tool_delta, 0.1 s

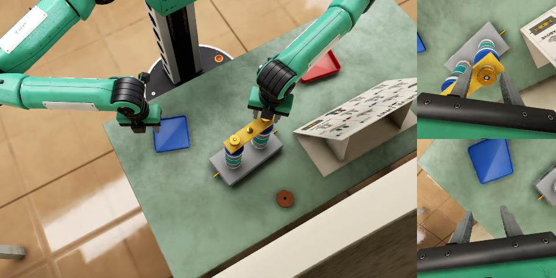R -223 915 387, 0 100 1, 100 0 -1, 47. L 127 905 415, 0 100 1, 97 0 -25, 48. Base. Camera 1155, -4 93 36, 100 5 0

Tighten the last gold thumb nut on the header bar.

L501500500500500500494 B500500500
